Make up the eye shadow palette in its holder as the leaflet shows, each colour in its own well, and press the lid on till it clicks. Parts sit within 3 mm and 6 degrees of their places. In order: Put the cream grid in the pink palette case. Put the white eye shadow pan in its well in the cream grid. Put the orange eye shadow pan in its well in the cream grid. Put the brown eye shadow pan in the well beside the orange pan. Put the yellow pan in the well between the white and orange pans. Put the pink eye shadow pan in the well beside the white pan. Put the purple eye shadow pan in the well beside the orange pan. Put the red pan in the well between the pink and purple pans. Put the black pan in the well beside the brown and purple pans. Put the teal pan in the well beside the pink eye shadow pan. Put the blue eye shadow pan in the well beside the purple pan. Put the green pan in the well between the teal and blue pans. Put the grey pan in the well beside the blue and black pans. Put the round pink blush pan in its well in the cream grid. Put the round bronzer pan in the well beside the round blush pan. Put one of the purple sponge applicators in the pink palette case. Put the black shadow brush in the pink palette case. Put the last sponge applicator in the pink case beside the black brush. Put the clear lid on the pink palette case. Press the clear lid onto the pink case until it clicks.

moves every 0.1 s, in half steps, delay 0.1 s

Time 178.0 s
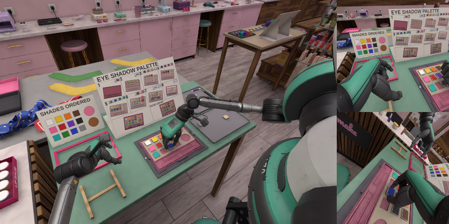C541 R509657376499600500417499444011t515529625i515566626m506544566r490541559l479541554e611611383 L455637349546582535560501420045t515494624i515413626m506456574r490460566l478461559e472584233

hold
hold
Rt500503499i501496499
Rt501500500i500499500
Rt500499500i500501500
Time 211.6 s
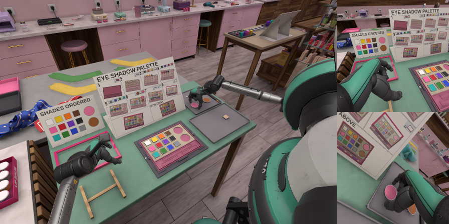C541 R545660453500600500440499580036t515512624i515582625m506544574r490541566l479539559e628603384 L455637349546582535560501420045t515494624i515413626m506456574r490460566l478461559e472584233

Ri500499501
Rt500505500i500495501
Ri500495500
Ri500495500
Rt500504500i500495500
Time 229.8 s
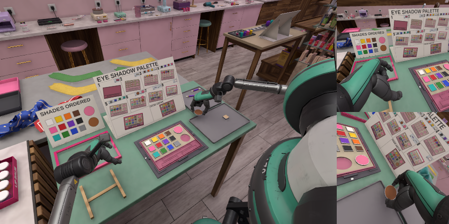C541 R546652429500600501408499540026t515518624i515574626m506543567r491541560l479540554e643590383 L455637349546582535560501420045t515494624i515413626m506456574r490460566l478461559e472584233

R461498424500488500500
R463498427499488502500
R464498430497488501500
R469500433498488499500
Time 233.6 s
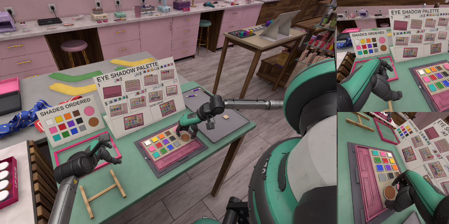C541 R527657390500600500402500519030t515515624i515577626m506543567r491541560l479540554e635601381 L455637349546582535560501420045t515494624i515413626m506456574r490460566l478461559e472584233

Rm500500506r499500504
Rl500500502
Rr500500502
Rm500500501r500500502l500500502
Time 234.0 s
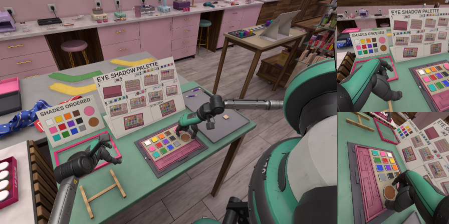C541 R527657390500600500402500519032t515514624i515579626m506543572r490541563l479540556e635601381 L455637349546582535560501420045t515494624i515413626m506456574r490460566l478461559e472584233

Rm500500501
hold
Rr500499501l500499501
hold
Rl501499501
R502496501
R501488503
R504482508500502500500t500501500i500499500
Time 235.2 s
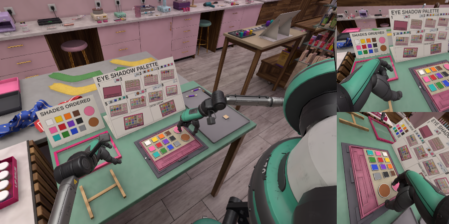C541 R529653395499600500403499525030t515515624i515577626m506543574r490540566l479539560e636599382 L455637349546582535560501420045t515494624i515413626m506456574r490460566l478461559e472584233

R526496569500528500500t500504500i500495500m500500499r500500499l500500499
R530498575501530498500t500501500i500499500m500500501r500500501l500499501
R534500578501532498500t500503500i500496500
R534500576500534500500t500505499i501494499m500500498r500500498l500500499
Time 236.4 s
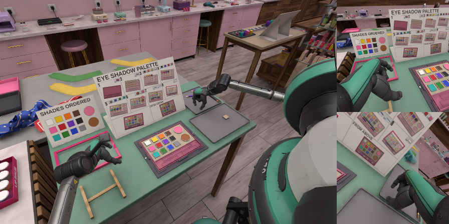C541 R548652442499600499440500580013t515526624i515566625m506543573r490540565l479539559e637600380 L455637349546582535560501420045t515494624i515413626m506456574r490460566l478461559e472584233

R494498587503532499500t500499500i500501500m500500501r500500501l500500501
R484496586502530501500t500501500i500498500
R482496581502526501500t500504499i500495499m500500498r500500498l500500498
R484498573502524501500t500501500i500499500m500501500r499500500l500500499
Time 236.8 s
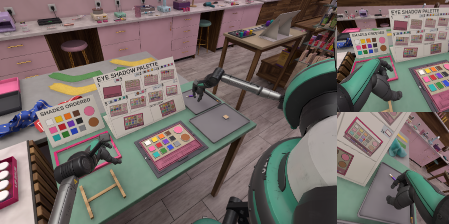C541 R547652460500600499459501591012t515527624i516565625m507543574r490540566l479539560e627602386 L455637349546582535560501420045t515494624i515413626m506456574r490460566l478461559e472584233

R485500565503522499500i500502500m500500501r500500501l500500501
R487502555503520499500t500498501r500500501l500500501
R490504545502516501500
R493512531502510501500
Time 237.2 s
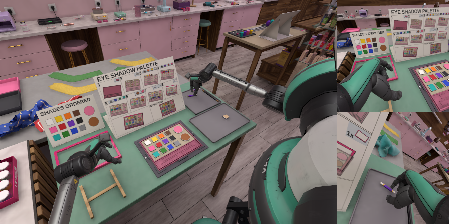C541 R544652473500600500473500596012t515528624i516566625m507543574r490540566l478539560e613602390 L455637349546582535560501420045t515494624i515413626m506456574r490460566l478461559e472584233

R498520518
R499522508501502498500
R499518504
R500510500
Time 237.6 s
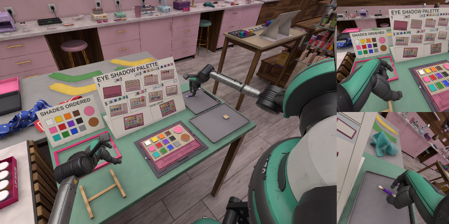C541 R543656477500600500476500597012t515527624i516566625m507543574r490540566l478539559e608603391 L455637349546582535560501420045t515494624i515413626m506456574r490460566l478461559e472584233

R500504500
R500500500
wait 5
R500500500
R497502501
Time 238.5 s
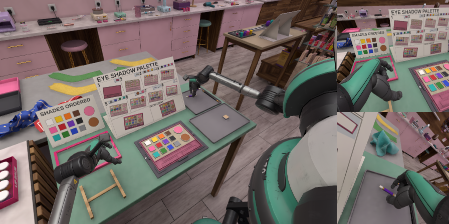C541 R543657477500600500477500597012t515527624i516566625m507543574r490540566l478539559e607603390 L455637349546582535560501420045t515494624i515413626m506456574r490460566l478461559e472584233

R497504503
R497504503
R497504501
R500506500
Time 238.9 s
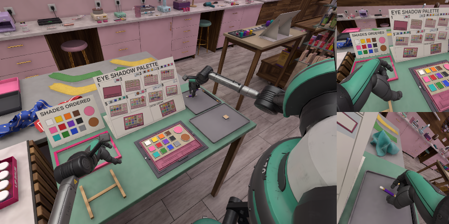C541 R543658477500600500476500597012t515527624i516566625m507543574r490540566l478539559e606603391 L455637349546582535560501420045t515494624i515413626m506456574r490460566l478461559e472584233

R500508500
R500508500
R500508500
R500508500
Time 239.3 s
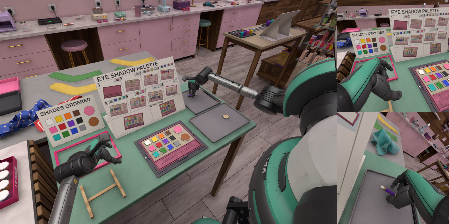C541 R543659477500600500477500597012t515527624i516566625m507543574r490540566l478539559e605604390 L455637349546582535560501420045t515494624i515413626m506456574r490460566l478461559e472584233

R500506500
R500500500
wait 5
Rt500502500
Rt500506500i500497501
hold
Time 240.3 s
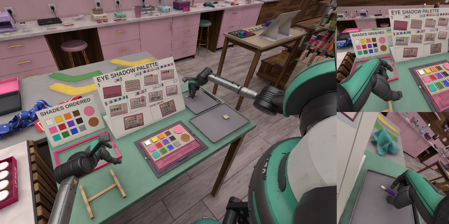C541 R543660477500600500477500597012t515527624i516566625m507543574r490540566l478539559e605604390 L455637349546582535560501420045t515494624i515413626m506456574r490460566l478461559e472584233

Rt500506500i500496500
Rt500505500i500493500
Rt500505500i501493500
Rt500505500i501493500
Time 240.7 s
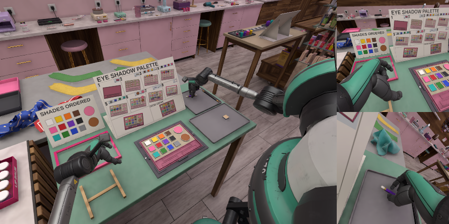C541 R543660477500600500477500597003t515534625i515562626m507543574r490540566l478539559e605604390 L455637349546582535560501420045t515494624i515413626m506456574r490460566l478461559e472584233

Rt500505500i501492499
Rt500502499i501495499
Rt500505498i501493497m500500499r500500499
Rt500508497i501491497m500500497r500500497l501500497
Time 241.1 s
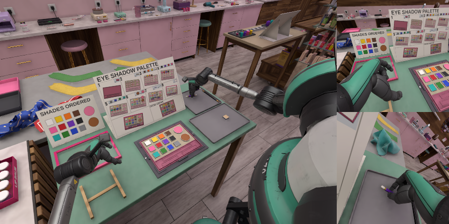C541 R543660477500600500477500597000t515538625i516557627m507543574r490540566l478539559e605604390 L455637349546582535560501420045t515494624i515413626m506456574r490460566l478461559e472584233

hold
Rt501509497m500500497r500500497
Rt501508497m500500497r500500497l500500498
R502496501m500500497l500500498
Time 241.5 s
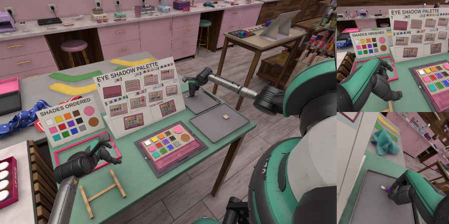C541 R543660477500600500477500597000t515538624i516556626m507543571r490540563l479539557e605604390 L455637349546582535560501420045t515494624i515413626m506456574r490460566l478461559e472584233

R500490500t501507498m500500497r500500497l500501498
R500478500
R499468497t501508498m500500497r500501498l500501498
R501466492500498500500
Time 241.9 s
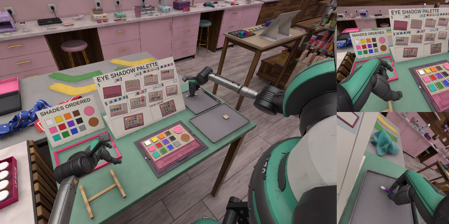C541 R543658477500600500477500597000t515537624i516556626m507543568r490540560l479540554e605603391 L455637349546582535560501420045t515494624i515413626m506456574r490460566l478461559e472584233

R504468484
R510478467500496500500m500501498r500501499l500501499
R515490448500492500500
R516498431499490502500
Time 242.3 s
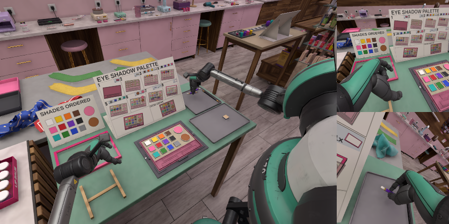C541 R543652474500600500475500597000t515538624i516556626m507544565r490541558l478541553e611603390 L455637349546582535560501420045t515494624i515413626m506456574r490460566l478461559e472584233

R518498426499490502500
R518498419498490499500
R518500415498488499500
R519500413498488499500
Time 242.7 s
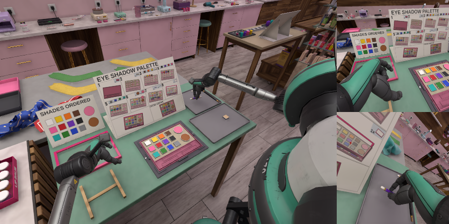C541 R547651459500600501468499595000t515538624i516556626m507545564r490542558l478541552e624604385 L455637349546582535560501420045t515494624i515413626m506456574r490460566l478461559e472584233

R521500412498488499500
R510500412498490499500
R496502416500492500500
R476502419500492500500e512508483
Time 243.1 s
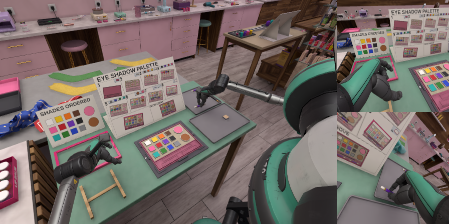C541 R551651443500600501461499592000t515538624i516556626m507545564r490542558l478541552e636604378 L455637349546582535560501420045t515494624i515413626m506456574r490460566l478461559e472584233

R462500423498494499500e496510492
R456500422498494499500e487514495
R456500422498494499500i501494498r499501499
R458502421
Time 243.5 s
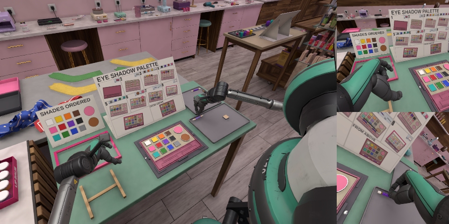C541 R544651424500600501457499590000t515541624i517552625m507545564r490542558l478541552e636606375 L455637349546582535560501420045t515494624i515413626m506456574r490460566l478461559e472584233

R507498509500500500500
R523498542
hold
hold
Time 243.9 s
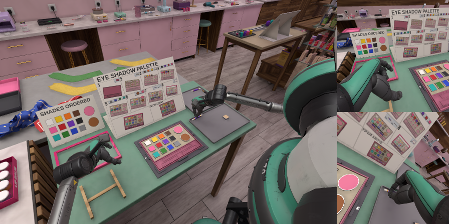C541 R542651421500600501456499590000t515541624i517552625m507545564r490542557l478541552e635607374 L455637349546582535560501420045t515494624i515413626m506456574r490460566l478461559e472584233

hold
hold
Rt500501500i500502501m500500501
Rt499485503i498518503m500500502r500500501
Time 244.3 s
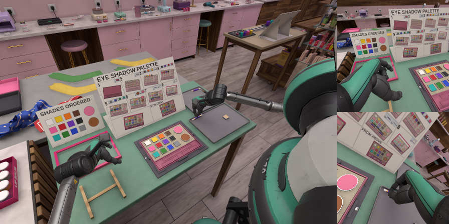C541 R542652422500600500455500590000t515541624i517552625m507545564r490542557l478541552e635607375 L455637349546582535560501420045t515494624i515413626m506456574r490460566l478461559e472584233

Rt499470504i497534503m500499505r500500503l501500502
Rt500455500i498547497m500497506r500500504l501498505
Rt501467498i499534496m499499507r500498507l500499503
Rt501476495i502520495m499501505l501498504
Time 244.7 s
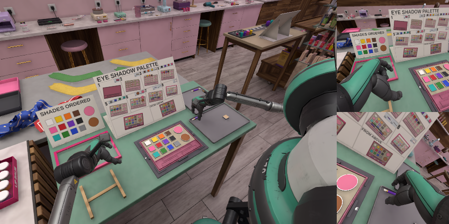C541 R543652422500600500455500590037t514512628i514586628m507543569r490542560l479541554e635607375 L455637349546582535560501420045t515494624i515413626m506456574r490460566l478461559e472584233

Rt500488497i501507498l500499503
Rr500500502
Rl500500502
hold
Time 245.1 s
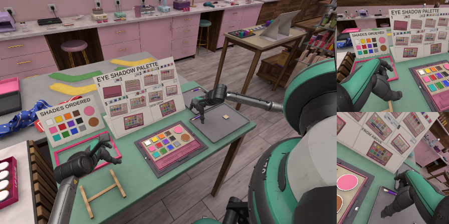C541 R542652422500600501455500590069t515489623i515603625m506544574r490540565l479539558e635607375 L455637349546582535560501420045t515494624i515413626m506456574r490460566l478461559e472584233

Rt500502501i500498501
R502500501t500507501i500492501
R504502501500498500500t500511501i500488501
R507504505500496500500t500514501i500488497
R508504507500494500500i500490491
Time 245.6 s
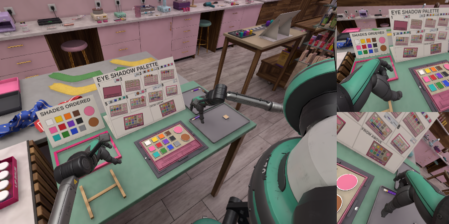C541 R543652422500600500455500589061t515493624i515595626m506544574r490540566l479539560e636607374 L455637349546582535560501420045t515494624i515413626m506456574r490460566l478461559e472584233

R509506510500494500500t500505499i500489484
R509506512500492500500t500501497i501490485
R510506512500492500500t500505493i501490491
R510506512500492500500t501510485i502490497
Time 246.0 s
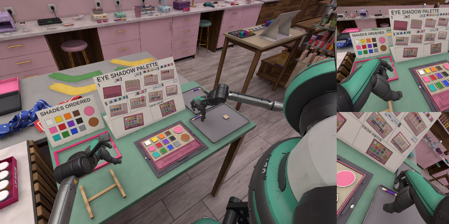C541 R544653423500600500452500588043t515504625i515580613m506544574r490540566l479539560e638605375 L455637349546582535560501420045t515494624i515413626m506456574r490460566l478461559e472584233

R510510508500494500500t500510484i501490500
R508512507500494500500t501509488i501495500
R504512506t501509495i501496500
R502514505500496500500t501510499i500498500
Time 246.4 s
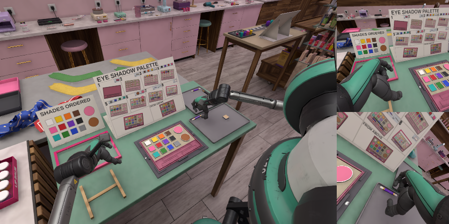C541 R546655426500600500447500585024t516516608i517568608m506544574r490540566l479539560e639604374 L455637349546582535560501420045t515494624i515413626m506456574r490460566l478461559e472584233

R501514503t500502500
R502514501500498500500t500500499i500496499m501500498r500500498l500500498
R500510500500498500500t500501500i500499500m500500501r501500500l500500499
R502510501500498500500t501504500m500500501l501500500
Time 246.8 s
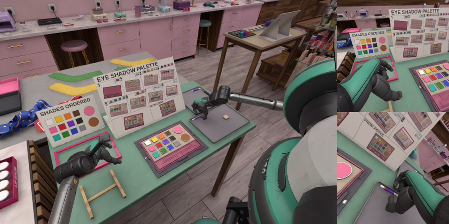C541 R547658426500600500445500583017t517523607i517565608m506544573r490540566l479539559e639604374 L455637349546582535560501420045t515494624i515413626m506456574r490460566l478461559e472584233

R501506503500498500500t501504500r500500501l500500501
R502506501t500501499i500499499
R502502501t500502499i501497499m500500498r500500498l500500498
Rt500502500i500501500m500500501r500499500l501500500
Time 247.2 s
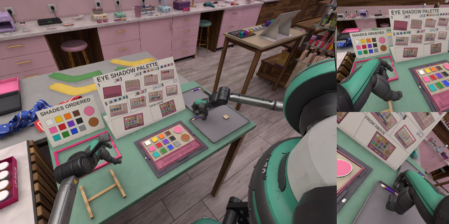C541 R547660427500600500444500583013t517527606i518565608m506544574r490540566l479539559e639604374 L455637349546582535560501420045t515494624i515413626m506456574r490460566l478461559e472584233

Rm500500501l500500501
Rr500500501l500500501
hold
hold
hold
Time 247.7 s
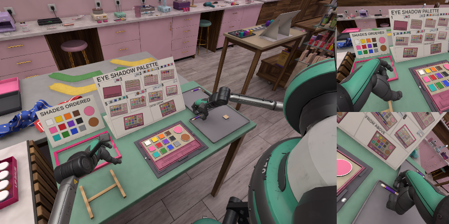C541 R547660427500600500444500583011t517529606i518566608m506544574r490540566l479539559e640604374 L455637349546582535560501420045t515494624i515413626m506456574r490460566l478461559e472584233

hold
R498502499500498500500
R497506501
R497506501500498500500
R499506502
R499506502
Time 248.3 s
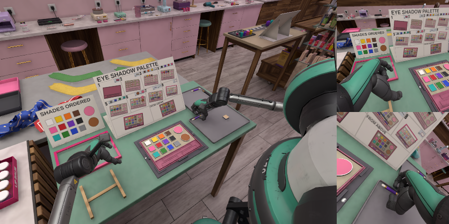C541 R547661427500600500443500582011t517529606i518566608m506544574r490540566l479539559e639604374 L455637349546582535560501420045t515494624i515413626m506456574r490460566l478461559e472584233

R500506500
R500506500
R500506500
R500506500
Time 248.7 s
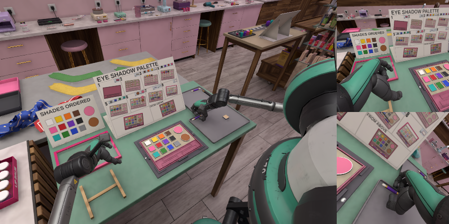C541 R547662427500600500443500582011t517529606i518566608m506544574r490540566l479539559e639604374 L455637349546582535560501420045t515494624i515413626m506456574r490460566l478461559e472584233

R500504500
R501506498
R500500500
R501498498
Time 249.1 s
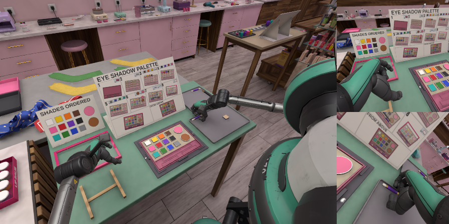C541 R547663427500600500443500582011t517529606i518565607m506544574r490540566l479539559e639605374 L455637349546582535560501420045t515494624i515413626m506456574r490460566l478461559e472584233

hold
R500500500
hold
Ri499500501
hold
R501500496
R504500495
R505500491
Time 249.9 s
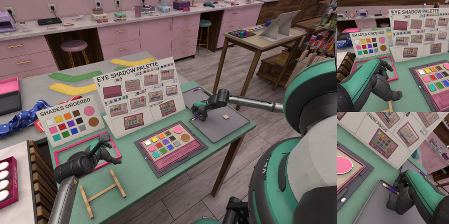C541 R547663427500600500443500582011t517529606i517566608m506544574r490540566l479539559e639605374 L455637349546582535560501420045t515494624i515413626m506456574r490460566l478461559e472584233

R507502492
R507502492
R505500491
R506500489
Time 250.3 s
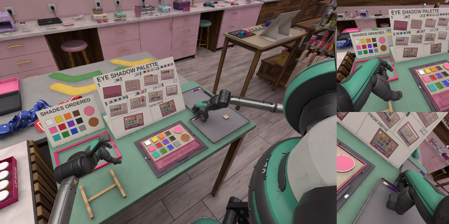C541 R548663425500600500443500582011t517529606i517566608m506544574r490540566l479539559e640604373 L455637349546582535560501420045t515494624i515413626m506456574r490460566l478461559e472584233

R505500491
R505500493i500500499
R505498493
R505498491
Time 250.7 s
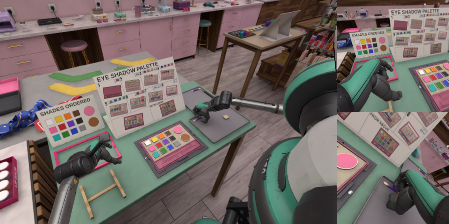C541 R549663424500600500443500582011t517529606i517566608m506544574r490540566l479539559e641604371 L455637349546582535560501420045t515494624i515413626m506456574r490460566l478461559e472584233

R506500489
R506500489
R505500491
R506500494
